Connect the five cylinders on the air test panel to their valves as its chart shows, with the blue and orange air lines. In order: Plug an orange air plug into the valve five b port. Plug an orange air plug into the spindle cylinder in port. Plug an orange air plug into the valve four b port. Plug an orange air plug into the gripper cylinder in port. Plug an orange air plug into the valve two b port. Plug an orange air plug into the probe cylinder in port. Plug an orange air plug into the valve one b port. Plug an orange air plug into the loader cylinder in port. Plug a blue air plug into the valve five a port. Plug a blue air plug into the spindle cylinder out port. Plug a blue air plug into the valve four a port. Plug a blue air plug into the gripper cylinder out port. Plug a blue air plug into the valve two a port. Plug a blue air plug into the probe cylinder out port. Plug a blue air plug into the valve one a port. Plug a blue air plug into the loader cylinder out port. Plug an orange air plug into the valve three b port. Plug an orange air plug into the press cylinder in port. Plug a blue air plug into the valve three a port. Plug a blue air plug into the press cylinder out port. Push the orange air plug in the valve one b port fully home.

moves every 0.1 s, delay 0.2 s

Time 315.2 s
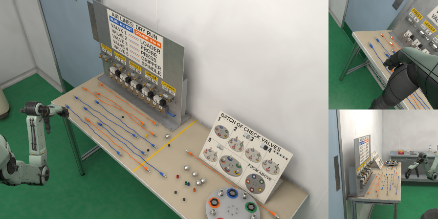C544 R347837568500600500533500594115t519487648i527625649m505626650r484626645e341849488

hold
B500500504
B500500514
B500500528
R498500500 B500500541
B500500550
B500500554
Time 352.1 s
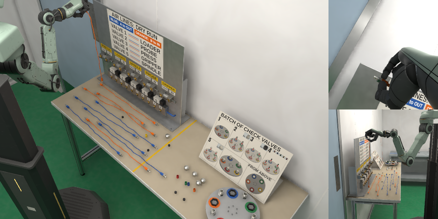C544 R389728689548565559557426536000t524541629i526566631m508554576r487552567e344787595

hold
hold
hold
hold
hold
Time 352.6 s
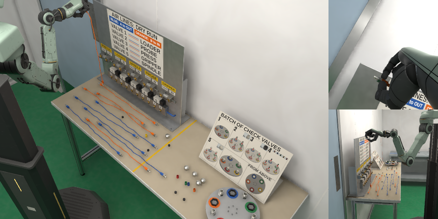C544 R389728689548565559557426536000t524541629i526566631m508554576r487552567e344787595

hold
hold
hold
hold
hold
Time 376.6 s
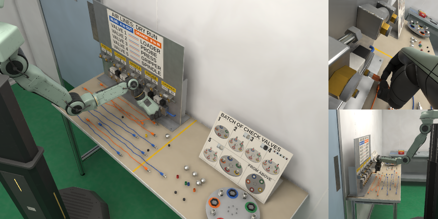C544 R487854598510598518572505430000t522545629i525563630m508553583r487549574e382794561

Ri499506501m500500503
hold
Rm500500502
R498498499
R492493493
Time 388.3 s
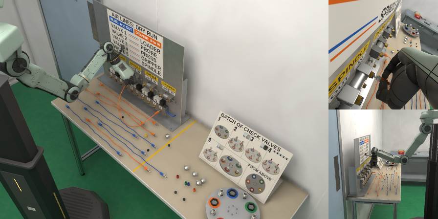C544 R449822639508598517570507429000t523543628i524568631m508554576r487552568e372790581

hold
R501499502501501499500
R502499503502501498500
R503499504503501497500
R504498505
R504498505502500499500
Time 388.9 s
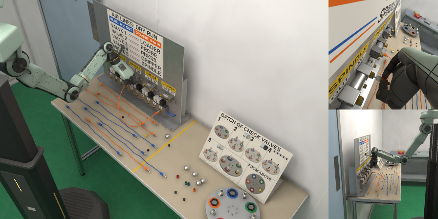C544 R450822640510598519570507429000t522543628i524568631m508554576r487552568e372790580

R505498506501500499500
R505498507
R506498508
R506498508
R506498509502500499500
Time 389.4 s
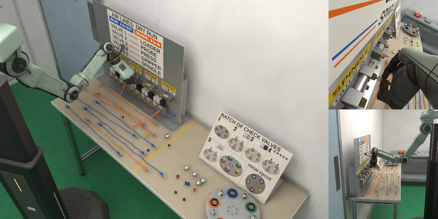C544 R451822641512597520569507428000t520543628i524568631m508554576r487552568e373789581

R507498510502500498500
R507498510502500497500t507516492i504483489
R506498509502500498500
R505498508502499499500
R504498506
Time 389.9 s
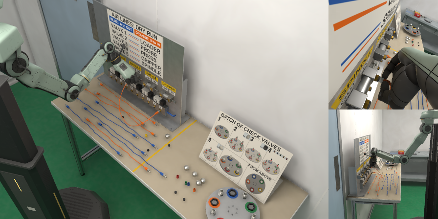C544 R452822643514596522569507428000t518543628i524569631m508554576r487552568e373789582

R503498504
R501498503
R500498502
R500498501
hold
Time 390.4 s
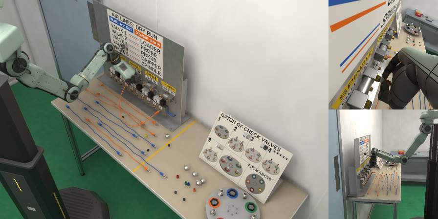C544 R452822643514596524569507428000t519544628i524569631m508554576r487552568e372790581

hold
R500500500
hold
hold
hold
hold
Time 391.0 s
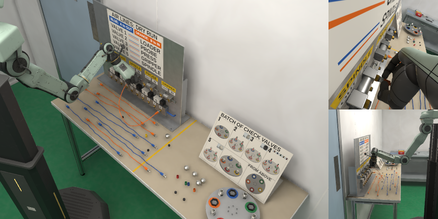C544 R452822642514596524569507428000t520543628i524569631m508554576r487552568e372790580

Rt502509495i502490494
Rt500501500i500499500
Rt500499500i500501500
hold
Rt500499500i500501500
Rt500498500i500501500
Rt500495500i499504500
Ri499505499
Rt501498500m500499502r500499502
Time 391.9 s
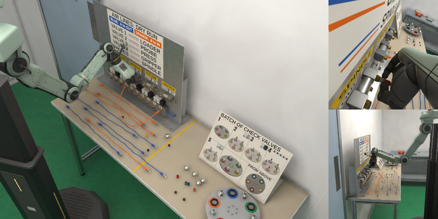C544 R452822643514596524569507428003t519540628i524571631m508554576r487552568e372790581

Rt502500501m500499507r500498506
R497497498i500499500m500498509
R493491492t502501501i500499500m500499509r500499506
R487485490500499499500t501500500m500500507r500499506
R481481492499497500500m500500503r500498505
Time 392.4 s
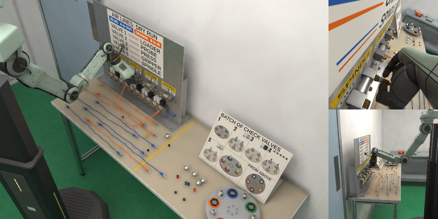C544 R451820641514596524569507428005t521538629i524574631m508552585r487550574e371791580

R474485502498495500500m500501502r500499504
R468496517498492500500
R464509528497490500500t501497500i500503500m500501501r500500501
R465517531497490499500t500493500i499507500
R466521530498490499500t500490500i499510500
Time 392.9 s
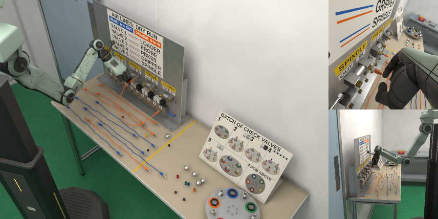C544 R438815644513596523576505435006t522538628i524574631m508552589r487549579e366793578

R468524528498489500500t500491502i499509500
R469526527498489500500t500494500
R470527527498490500500
R470528527498490499500
R470528527499490499500
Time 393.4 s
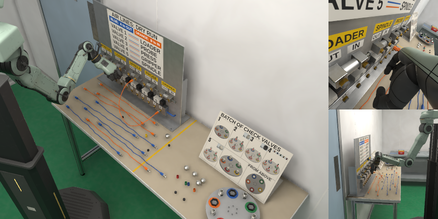C544 R418830661510598520588501453023t522527629i522586631m508553589r487549580e356794581

R469528527499489499500
R470528526499489499500
R470528526499490499500
R470528527499490499500
R473528525499490499500
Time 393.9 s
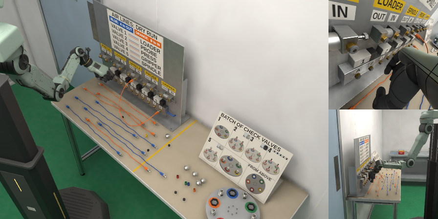C544 R401846676509598518596496471024t522526628i522586631m508553589r487549580e349793586

R479526519499491499500
R486523512500494500500
R494519506500496500500
R499514501
R500507500
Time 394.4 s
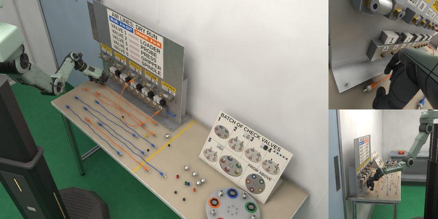C544 R391860685508598516599494485024t522526628i522586631m508553589r487549580e346789592

hold
hold
hold
R501507506500499501500
R502514512
R502514510
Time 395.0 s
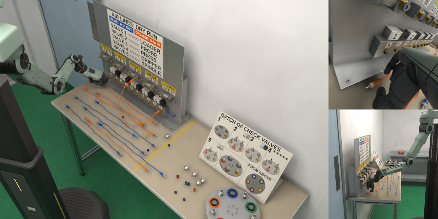C544 R391863686508598517599495486024t522526628i522586631m508553589r487549580e346788594

R501512503
R500509500
R500506499
R500503500
R500502500
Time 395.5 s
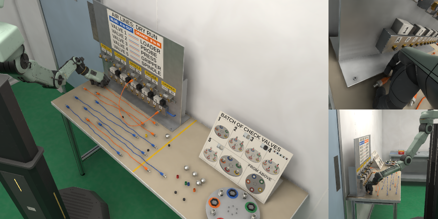C544 R391869688507598517599495486024t522526628i522586631m508553589r487549580e347783599

hold
Rt500501500i500498500
Rt500505500i500495500
hold
Ri500495500
Rt500502500i500495500
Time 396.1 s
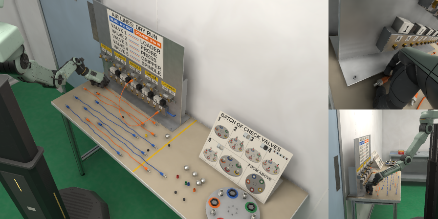C544 R391869688507598517599495486018t522530628i523582630m508553589r487549580e347783600

Ri501495500
Rt500502500i501495500
Rt500503500i501495500
Rt500504500i500499500
Rt500503499i500497498
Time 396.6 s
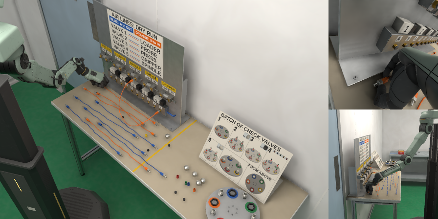C544 R391869688507598517599495486012t522533629i524575631m508553589r487549580e347783600

Rt500503498i500497498m500500498r500500498
Rt501504498i501494498m500500496r500500497
Rt501504499r500500496
R500497500t501504499i501495499m500500497r500500497
R500493500t500505499i500495499m500500498r500501497
